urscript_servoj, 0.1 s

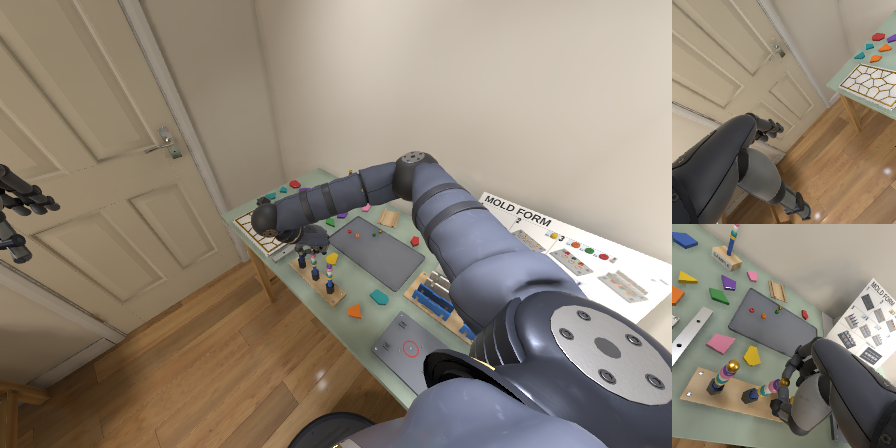R joints 88 29 -106 96 70 -107 156, 520 -202 147, 1 1 -100, 5 -100 -1, 3, tips 17 34 106, 19 58 108, 6 45 64, -10 42 58, -22 41 52. L joints 76 36 -35 106 54 -115 42, 549 217 438, 0 0 -100, -100 0 0, 96, tips 15 12 123, 21 -106 124, 4 -106 125, -13 -107 122, -28 -104 102. Torso joints 751. Base. Head -31 44. Camera 122 -42 667, 62 -37 -69, -51 -86 0
servoj([1.5298, 0.5040, -1.8487, 1.6762, 1.2304, -1.8600, 2.7158]) # right
rq_move(248) # right
set_thumb([0.017, 0.034, 0.106]) # right
set_index([0.019, 0.058, 0.108]) # right
set_middle([0.006, 0.045, 0.064]) # right
set_ring([-0.010, 0.042, 0.058]) # right
set_little([-0.022, 0.041, 0.052]) # right
servoj([1.3321, 0.6322, -0.6063, 1.8544, 0.9509, -2.0113, 0.7350]) # left
rq_move(0) # left
set_thumb([0.015, 0.012, 0.123]) # left
set_index([0.021, -0.106, 0.124]) # left
set_middle([0.004, -0.106, 0.125]) # left
set_ring([-0.013, -0.107, 0.122]) # left
set_little([-0.028, -0.104, 0.102]) # left
set_torso([0.751])
set_base([0.000, 0.000, 0.0000])
set_head([-0.5378, 0.7595])

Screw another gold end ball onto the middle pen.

servoj([1.5356, 0.4913, -1.8587, 1.6494, 1.2686, -1.8654, 2.7560]) # right
rq_move(255) # right
set_thumb([0.018, 0.036, 0.104]) # right
set_index([0.019, 0.054, 0.106]) # right
set_ring([-0.010, 0.041, 0.058]) # right
set_little([-0.021, 0.041, 0.052]) # right
servoj([1.3320, 0.6311, -0.6066, 1.8570, 0.9505, -2.0121, 0.7375]) # left
set_torso([0.752])
set_base([0.000, 0.000, 0.0004])
set_head([-0.5352, 0.7604])
